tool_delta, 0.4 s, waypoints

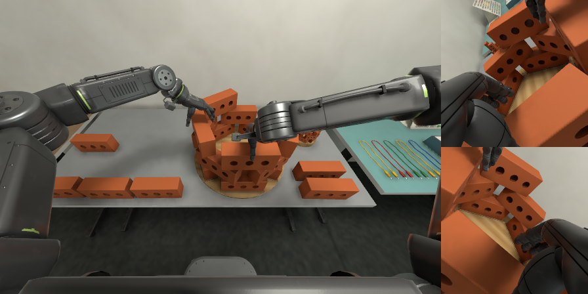R 98 366 325, 0 100 0, -1 0 100, 81, tips 12 -10 103, 18 89 104, 3 90 105, -10 90 102, -24 87 86. L -78 368 450, 0 100 0, -95 0 -31, 81, tips 13 11 103, 18 -89 104, 3 -90 105, -11 -90 102, -23 -86 87. Base. Head 0 49. Camera 660, 0 75 66, 100 0 0

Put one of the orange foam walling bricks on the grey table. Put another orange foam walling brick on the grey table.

R500500531500500500473t500520502i500483501m500483500r500484500l501481505 L500500529500500500473t500480502i500518501m500517500r500517500l500515505 B500500500
